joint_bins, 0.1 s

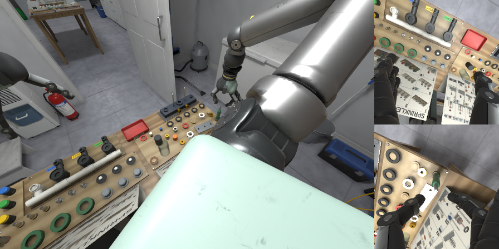R joints 28 130 -60 121 -51 18 -92, 225 -600 142, 0 0 -100, -98 -18 0, 39, tips 0 -30 145, 23 102 130, 0 27 146, -23 102 130. L joints 133 -14 -121 57 -83 57 -118, 556 -67 363, 0 0 -100, 0 -100 0, 126, tips 0 76 145, 23 -74 147, 0 -74 147, -23 -74 147. Torso joints 731. Camera 94 -67 623, 33 -52 -79, -84 -54 0

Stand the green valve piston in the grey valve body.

127 124 125 128 130 124 129 68 128 127 129 128 129 128 128 132 129 128 129 128 128 128 128 128 128 128 128 255 128 128 128 128 128 128 128 128 128 128 128 128 128
